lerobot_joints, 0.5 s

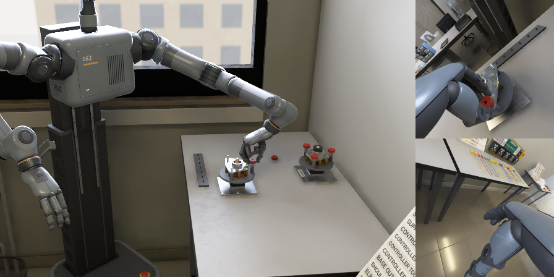R joints -10 116 -38 124 6 -15 102, 444 -406 157, 0 0 -100, 100 0 0, 96, tips 17 -13 122, 29 106 123, 6 107 125, -18 107 121. L joints 46 47 -37 58 94 -106 -118, 556 342 116, 1 -1 -100, 67 74 0, 20, tips 16 -26 124, 25 -63 125, 6 -63 124, -13 -42 57. Torso joints 740. Base. Camera 1541 -894 883, -64 65 -40, 71 71 1
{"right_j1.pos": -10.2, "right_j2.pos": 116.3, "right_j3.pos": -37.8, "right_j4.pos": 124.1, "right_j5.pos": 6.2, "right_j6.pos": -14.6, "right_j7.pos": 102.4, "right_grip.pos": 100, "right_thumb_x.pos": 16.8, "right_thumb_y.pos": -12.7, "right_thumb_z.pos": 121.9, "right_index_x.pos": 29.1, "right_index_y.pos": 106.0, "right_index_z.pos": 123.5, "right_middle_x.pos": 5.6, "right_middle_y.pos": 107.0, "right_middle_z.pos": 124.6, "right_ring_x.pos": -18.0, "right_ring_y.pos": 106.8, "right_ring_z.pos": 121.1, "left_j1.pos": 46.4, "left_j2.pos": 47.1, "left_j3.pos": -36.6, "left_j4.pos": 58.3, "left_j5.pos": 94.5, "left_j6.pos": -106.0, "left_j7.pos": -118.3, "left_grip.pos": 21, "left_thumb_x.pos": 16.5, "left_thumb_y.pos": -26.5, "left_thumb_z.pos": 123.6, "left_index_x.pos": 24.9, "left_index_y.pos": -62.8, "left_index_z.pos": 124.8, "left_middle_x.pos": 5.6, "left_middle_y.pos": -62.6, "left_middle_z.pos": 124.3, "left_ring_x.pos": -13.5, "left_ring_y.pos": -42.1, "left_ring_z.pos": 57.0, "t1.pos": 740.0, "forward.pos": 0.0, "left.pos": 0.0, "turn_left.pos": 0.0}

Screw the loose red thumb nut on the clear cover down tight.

{"right_j1.pos": -9.9, "right_j2.pos": 116.5, "right_j3.pos": -38.3, "right_j4.pos": 124.1, "right_j5.pos": 5.5, "right_j6.pos": -14.4, "right_j7.pos": 103.1, "right_grip.pos": 100, "right_thumb_x.pos": 16.8, "right_thumb_y.pos": -12.7, "right_thumb_z.pos": 121.9, "right_index_x.pos": 29.1, "right_index_y.pos": 105.9, "right_index_z.pos": 123.5, "right_middle_x.pos": 5.6, "right_middle_y.pos": 107.0, "right_middle_z.pos": 124.6, "right_ring_x.pos": -18.0, "right_ring_y.pos": 106.8, "right_ring_z.pos": 121.1, "left_j1.pos": 39.2, "left_j2.pos": 51.0, "left_j3.pos": -30.2, "left_j4.pos": 66.6, "left_j5.pos": 97.0, "left_j6.pos": -96.9, "left_j7.pos": -99.9, "left_grip.pos": 28, "left_thumb_x.pos": 16.0, "left_thumb_y.pos": -22.3, "left_thumb_z.pos": 123.8, "left_index_x.pos": 25.0, "left_index_y.pos": -67.0, "left_index_z.pos": 124.9, "left_middle_x.pos": 5.6, "left_middle_y.pos": -66.3, "left_middle_z.pos": 124.6, "left_ring_x.pos": -13.2, "left_ring_y.pos": -41.3, "left_ring_z.pos": 57.5, "t1.pos": 740.0, "forward.pos": 0.0, "left.pos": 0.0, "turn_left.pos": 0.0}
